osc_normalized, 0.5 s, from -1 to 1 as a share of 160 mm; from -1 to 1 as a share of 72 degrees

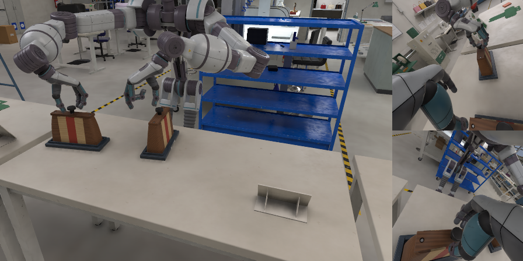R 766 -145 183, 1 3 -100, -93 37 0, 48, tips 22 24 153, 33 92 155, 9 92 155. L 745 196 235, 0 0 -100, -66 76 0, 46, tips 21 -13 152, 22 -103 153, 9 -54 92. Base. Camera 1639 748 627, -84 -31 -44, -35 94 1

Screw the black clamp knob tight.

[-0.003, 0.000, 0.004, -0.004, -0.001, 0.307, 0.19, 0.000, 0.000, 0.000, 0.000, 0.000, 0.000, 0.000, 0.000, 0.000, 0.000, 0.000, 0.000, 0.000, 0.000, 0.000, 0.23, 0.000, 0.000, 0.000, 0.000, 0.000, 0.000, 0.000, 0.000, 0.000, 0.000, 0.000, 0.000]
